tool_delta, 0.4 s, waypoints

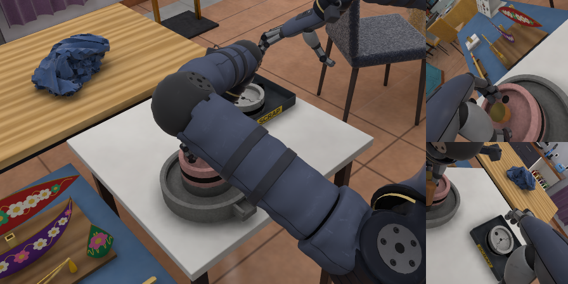R 150 544 910, 0 100 0, -93 0 38, 96, tips 15 -36 107, 21 129 107, 4 130 108, -13 131 104, -31 125 84. L -69 648 751, 0 100 0, 85 0 53, 50, tips 15 -14 125, 24 -79 126, 6 -79 125, -10 -40 66, -21 -39 60. Camera 785, -5 65 76, 100 8 0

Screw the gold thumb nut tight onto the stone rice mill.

R500500500t500500500i499500499m500500500r500499501l500500500 L499500500500500501490t500495500i500506500m500505500r500500500l500500500
